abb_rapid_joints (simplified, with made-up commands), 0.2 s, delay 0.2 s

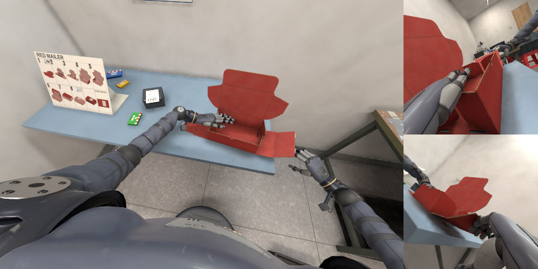R joints -7 53 -17 80 -12 48 56, 480 -325 819, 55 56 -61, 43 43 79, 64, tips 15 7 124, 21 86 125, 4 86 125, -12 86 122, -27 89 109. L joints 34 21 -35 65 105 -62 -71, 557 41 818, -6 -58 -82, -30 79 -54, 29, tips 55 -104 74, 27 -143 96, 4 -153 102, -17 -145 97, -40 -124 83. Torso joints 705. Base. Camera 119 17 1406, 56 14 -82, 24 -97 0
T_ROB_R: MoveAbsJ [-6.9,53.1,-16.6,80.4,-12.1,48.4,55.6], v10, fine, tool0;
T_ROB_R: g_MoveTo 64.1;
T_ROB_R: Set_thumb [14.9,7.2,124.2];
T_ROB_R: Set_index [21.0,86.3,125.1];
T_ROB_R: Set_middle [3.9,86.4,125.4];
T_ROB_R: Set_ring [-12.4,86.4,121.9];
T_ROB_R: Set_little [-27.4,89.2,109.2];
T_ROB_L: MoveAbsJ [34.0,21.0,-35.3,64.8,105.0,-62.3,-71.1], v10, fine, tool0;
T_ROB_L: g_MoveTo 29.2;
T_ROB_L: Set_thumb [55.4,-104.1,74.4];
T_ROB_L: Set_index [26.9,-143.2,96.4];
T_ROB_L: Set_middle [4.4,-153.4,102.1];
T_ROB_L: Set_ring [-17.5,-145.0,97.3];
T_ROB_L: Set_little [-39.7,-124.4,83.4];
Set_torso [705.1];
Set_base [0.0,0.0,0.0];

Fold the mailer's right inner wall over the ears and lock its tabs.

T_ROB_R: MoveAbsJ [-5.8,54.5,-17.4,81.3,-12.6,48.5,56.9], v50, fine, tool0;
T_ROB_R: Set_thumb [15.0,6.9,124.4];
T_ROB_R: Set_index [21.1,87.1,125.0];
T_ROB_R: Set_middle [3.6,86.2,125.3];
T_ROB_R: Set_ring [-12.5,86.5,121.9];
T_ROB_R: Set_little [-27.4,89.3,109.1];
T_ROB_L: MoveAbsJ [34.3,20.2,-35.3,63.0,105.3,-63.0,-72.6], v40, fine, tool0;
T_ROB_L: g_MoveTo 29.3;
T_ROB_L: Set_thumb [54.8,-104.3,74.4];
T_ROB_L: Set_index [27.0,-143.2,96.3];
T_ROB_L: Set_middle [4.4,-153.6,101.9];
T_ROB_L: Set_ring [-17.4,-144.4,97.9];
T_ROB_L: Set_little [-39.7,-121.4,87.4];
Set_base [0.0,-0.1,0.0];
